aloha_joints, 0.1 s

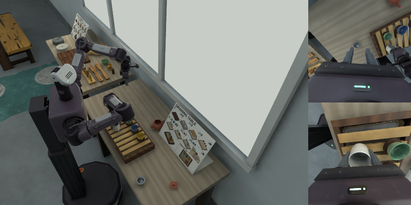R joints 101 -4 -109 106 -68 5 95, 313 78 90, 0 0 -100, 97 25 0, 56. L joints 148 46 -137 104 -81 35 -62, 465 296 314, 0 0 -100, -28 -96 0, 37. Torso joints 730. Base. Camera 269 -1129 1440, 20 70 -69, 96 -28 -1
[2.581, 0.797, -2.397, 1.807, -1.421, 0.616, -1.086, 0.34, 1.763, -0.072, -1.909, 1.857, -1.180, 0.084, 1.661, 0.51, 0.730, 0.000, 0.000, 0.000]

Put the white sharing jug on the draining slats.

[2.581, 0.797, -2.397, 1.808, -1.421, 0.616, -1.085, 0.34, 1.759, -0.073, -1.912, 1.855, -1.178, 0.080, 1.659, 0.45, 0.730, 0.000, 0.000, 0.000]
